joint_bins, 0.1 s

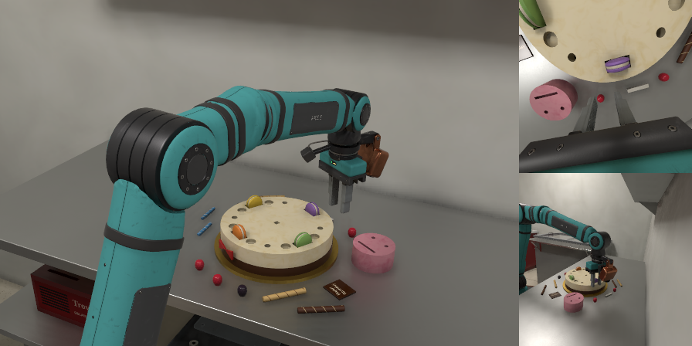R joints 12 18 85 0 77 24, 814 -161 886, 0 0 -100, 59 81 0, 32. Camera -293 -430 1489, 83 35 -43, 39 -92 1

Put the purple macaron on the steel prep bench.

125 125 129 128 129 130 118
